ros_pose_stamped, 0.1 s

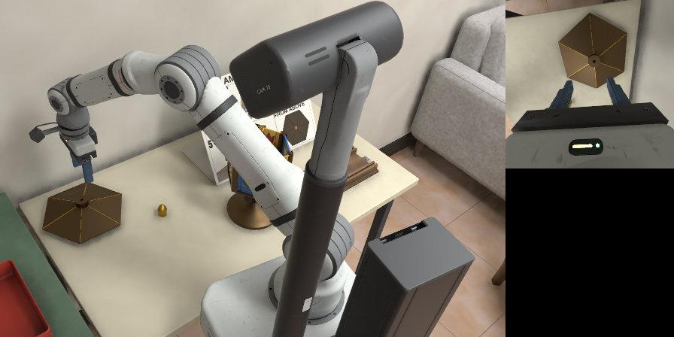R 601 334 905, -1 0 -100, 99 16 -1, 62. Base. Camera -428 477 1826, 63 -40 -67, -47 -88 8
pose: {position: {x: 0.6013, y: 0.3343, z: 0.9050}, orientation: {x: -0.649, y: -0.761, z: 0.003, w: 0.001}}
gripper: {position: 0.0616}
base: {forward: 0.0000, left: 0.0000, turn_left: 0.000}

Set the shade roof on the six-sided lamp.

pose: {position: {x: 0.6097, y: 0.3479, z: 0.8727}, orientation: {x: -0.642, y: -0.767, z: -0.002, w: -0.002}}
base: {forward: 0.0000, left: 0.0000, turn_left: -0.001}
